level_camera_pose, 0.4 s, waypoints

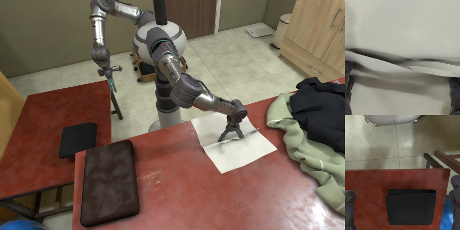R -346 611 782, 0 100 0, 29 0 -96, 83, tips 0 -50 96, 8 49 97, -8 49 97. L 195 722 511, 0 100 1, -96 0 -27, 83, tips 0 50 96, 8 -50 96, -8 -50 96. Camera 1472, -6 74 67, 100 8 0
R414653446500600500529500404083t500500500i500500500m500500500 L549680378500600501404500473083t500500500i500500500m500500500

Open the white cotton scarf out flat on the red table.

R414653445 L551681362500600500402500482073t500496502i500503501m500503502
